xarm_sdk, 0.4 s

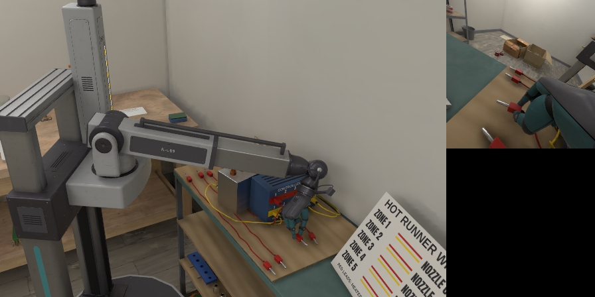R 700 -80 898, 16 -20 -97, -81 -58 -2, 0, tips 15 40 120, 16 63 122, 7 32 71, -8 29 64, -17 31 57. Base. Camera 555 -1292 1884, -8 87 -48, 99 10 1
arm.set_servo_cartesian([700.0, -79.9, 897.9, -178.9, -14.8, -54.5])
arm.set_gripper_position(0)
arm.move_thumb(14.9, 39.6, 120.2)
arm.move_index(15.9, 63.5, 122.3)
arm.move_middle(6.9, 32.2, 71.0)
arm.move_ring(-7.8, 28.5, 64.5)
arm.move_little(-17.0, 31.1, 56.9)
base.move(0.0, 0.0, 0.0)

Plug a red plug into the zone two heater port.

arm.set_servo_cartesian([701.8, -65.0, 917.1, -178.4, -12.5, -37.7])
arm.move_thumb(21.9, 76.4, 96.2)
arm.move_index(24.0, 22.4, 101.3)
arm.move_middle(6.8, 32.2, 70.3)
arm.move_ring(-7.9, 28.6, 62.8)
arm.move_little(-16.6, 31.2, 57.5)
base.move(0.0, 0.1, 0.0)
